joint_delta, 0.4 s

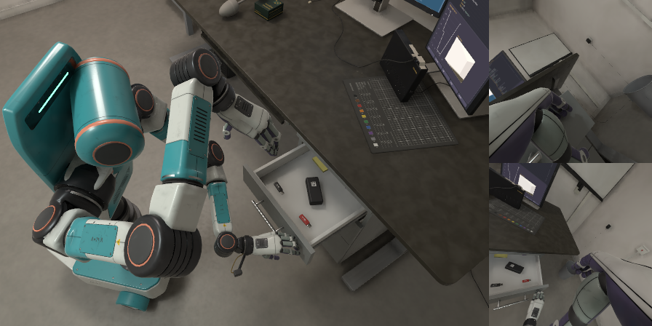R joints 135 12 -70 100 -94 109 -94, 478 70 556, 0 0 -100, 100 0 0, 93, tips 15 -10 122, 21 103 119, 4 105 123, -13 105 119, -28 101 98. L joints 46 14 -74 86 -45 -81 96, 616 8 23, 62 16 -76, -74 -20 -64, 69, tips 15 -5 122, 21 -90 123, 4 -89 123, -12 -89 119, -28 -91 103. Torso joints 156. Camera 574 -410 1185, -13 54 -83, 98 22 -1

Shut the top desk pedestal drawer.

L549557534438548613530501t500501500i500500500m500500500r499494499l499499500
